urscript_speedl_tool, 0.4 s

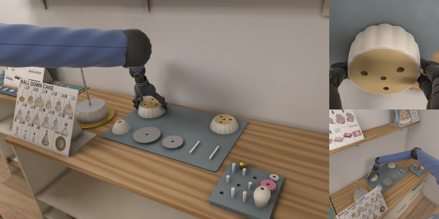R -142 745 1391, 13 92 36, -94 0 33, 133, tips 0 -79 178, 15 78 179, -15 75 179. Base. Camera 788, -5 49 87, 100 10 0

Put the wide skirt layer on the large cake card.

speedl(in_tool([-0.016, 0.000, -0.042, 0.00, 0.00, 0.00]), a=5)
rq_move(57)
set_thumb([0.000, 0.000, 0.000])
set_index([0.000, 0.000, 0.000])
set_middle([0.000, 0.000, 0.000])
set_base([0.000, 0.000, 0.000])
